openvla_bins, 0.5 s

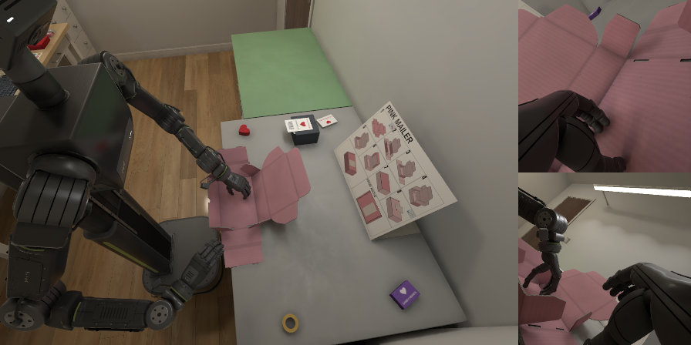R -147 250 748, 45 -16 88, 36 -87 -34, 75, tips 13 -5 105, 18 83 105, 3 83 105, -11 83 102, -23 82 89. L -84 90 970, 3 56 83, -96 -23 18, 40, tips 12 -13 104, 18 -66 105, 4 -65 105, -11 -66 102, -23 -68 92. Base. Camera 867, -3 -56 -83

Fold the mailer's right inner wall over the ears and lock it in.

135 153 179 129 129 127 236 128 128 128 128 128 128 128 128 128 128 128 128 128 128 128 128 128 130 128 128 128 139 128 128 127 128 130 128 128 128 128 128 128 128 128 128 128 128 128 128
